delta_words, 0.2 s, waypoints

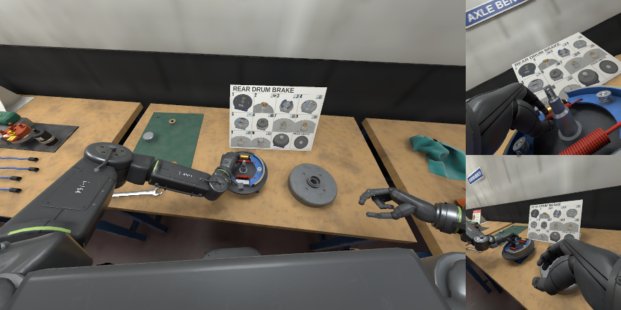R 360 422 127, -76 64 -9, -12 0 99, 19, tips 12 23 104, 20 55 105, 6 55 105, -8 33 56, -18 33 50. L 23 567 372, 36 80 48, -9 54 -84, 6, tips 12 -26 105, 13 -51 106, 6 -38 53, -8 -36 47, -18 -35 43. Base. Head -3 54. Camera 643, 0 81 58, 100 0 0

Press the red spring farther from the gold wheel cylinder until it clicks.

R right 0 open 1t500499500i500500500r500500500l500500500 L left 8 up 23 near 6 open 2t500501500i500498500m500501502r500500501l500501502 B500500500
